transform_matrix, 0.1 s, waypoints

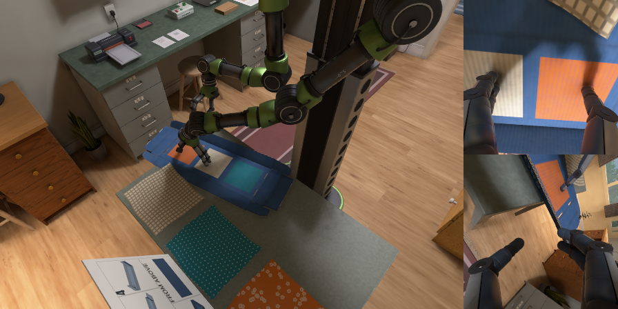R 297 -442 48, 75 16 -64, 66 -21 72, 52, tips 0 -35 145, 12 34 147, -12 34 147. L 468 -273 16, 0 1 -100, 29 -96 -1, 126, tips 0 75 145, 12 -75 147, -12 -74 146. Base. Camera 823 463 950, -39 -51 -77, -74 67 -7
right matrix: 0.017 0.659 0.752 0.297 0.963 -0.212 0.164 -0.442 0.267 0.722 -0.639 0.048; gripper: 0.052; thumb: 0.000 -0.035 0.145; index: 0.012 0.034 0.147; middle: -0.012 0.034 0.147
left matrix: 0.958 0.287 0.002 0.468 0.287 -0.958 0.009 -0.273 0.005 -0.008 -1.000 0.016; gripper: 0.126; thumb: 0.000 0.075 0.145; index: 0.012 -0.075 0.147; middle: -0.012 -0.074 0.146
base: 0.000 0.000 0.000

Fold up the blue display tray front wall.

right matrix: 0.017 0.658 0.752 0.297 0.964 -0.212 0.164 -0.442 0.267 0.722 -0.638 0.048; gripper: 0.053; thumb: 0.000 -0.036 0.145; index: 0.012 0.033 0.146; middle: -0.012 0.033 0.146
left matrix: 0.963 0.270 -0.005 0.439 0.270 -0.963 0.018 -0.277 0.000 -0.018 -1.000 0.009; index: 0.012 -0.073 0.147; middle: -0.012 -0.073 0.147
base: 0.001 -0.001 0.000
